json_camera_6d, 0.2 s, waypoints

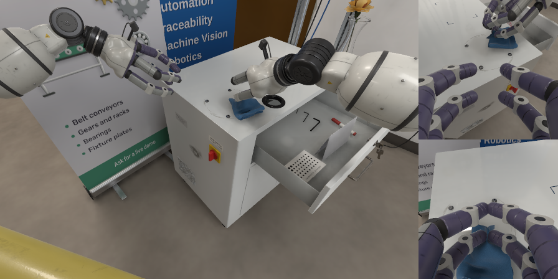R 130 -203 861, -37 -3 93, 88 -34 34, 0, tips 29 -10 235, 29 10 236, -29 11 236, -29 -15 236. L -142 -222 810, 81 32 50, 15 70 -70, 40, tips 29 33 235, 29 -33 234, -29 -33 234, -29 33 235. Camera 1402, 0 -70 -71
{"right": {"position": [0.130, -0.203, 0.861], "rotation": [-0.309, -0.938, -0.155, 0.876, -0.344, 0.339], "gripper": 0.000, "thumb": [0.029, -0.010, 0.235], "index": [0.029, 0.010, 0.236], "middle": [-0.029, 0.011, 0.236], "ring": [-0.029, -0.015, 0.236]}, "left": {"position": [-0.142, -0.222, 0.810], "rotation": [0.569, -0.638, -0.520, 0.152, 0.703, -0.695], "gripper": 0.040, "thumb": [0.029, 0.033, 0.235], "index": [0.029, -0.033, 0.234], "middle": [-0.029, -0.033, 0.234], "ring": [-0.029, 0.033, 0.235]}}

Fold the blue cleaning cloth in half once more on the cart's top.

{"right": {"position": [0.131, -0.219, 0.843], "rotation": [-0.310, -0.939, -0.152, 0.875, -0.344, 0.340], "gripper": 0.000, "thumb": [0.029, 0.007, 0.228], "index": [0.029, -0.015, 0.224], "middle": [-0.029, -0.014, 0.224], "ring": [-0.029, 0.010, 0.225]}, "left": {"position": [-0.142, -0.222, 0.811], "rotation": [0.569, -0.638, -0.519, 0.152, 0.703, -0.695], "gripper": 0.040, "thumb": [0.029, 0.033, 0.235], "index": [0.029, -0.033, 0.234], "middle": [-0.029, -0.033, 0.234], "ring": [-0.029, 0.033, 0.235]}}
